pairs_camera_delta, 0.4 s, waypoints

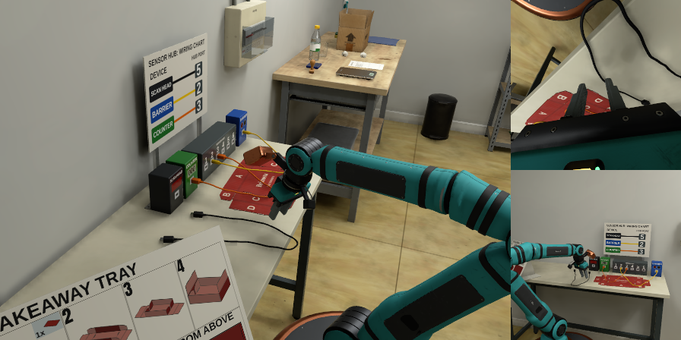R 66 121 1335, -28 69 66, -74 28 -61, 34. Base. Camera 767, 5 -89 -45

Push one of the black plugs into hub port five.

position x=-129 y=-32 z=+16 rotation rx=+2.9 ry=-23.3 rz=-8.8 | base forward=+0 left=+0 turn_left=+0.0
